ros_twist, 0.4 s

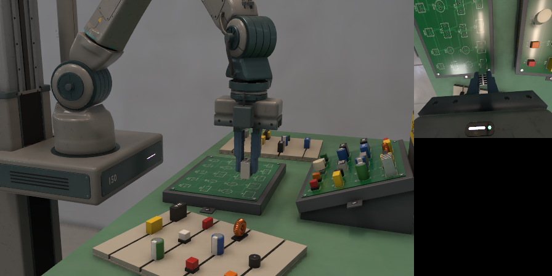R 509 -168 83, 0 0 -100, 100 0 0, 15. Camera 699 -937 327, -32 92 -24, 94 33 1

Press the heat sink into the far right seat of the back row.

twist: {linear: {x: 0.004, y: 0.014, z: -0.017}, angular: {x: 0.00, y: 0.00, z: 0.00}}
gripper: {position: 0.000}
